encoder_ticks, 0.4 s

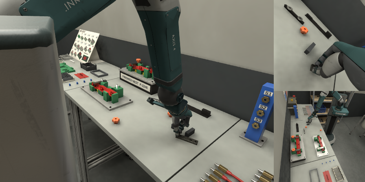R joints 72 48 112 -18 0, 247 -511 14, 0 0 -100, 32 -95 0, 1, tips 15 34 124, 16 55 126, 6 44 64. Torso joints 736. Base. Camera -200 -120 445, 83 -37 -42, -39 -92 3
2862,2598,3327,1847,2046,1,15,34,124,16,55,126,6,44,64,736,0,0,2048

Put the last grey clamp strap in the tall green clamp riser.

2862,2598,3328,1848,2046,7,14,29,124,17,59,126,6,44,66,736,0,0,2048
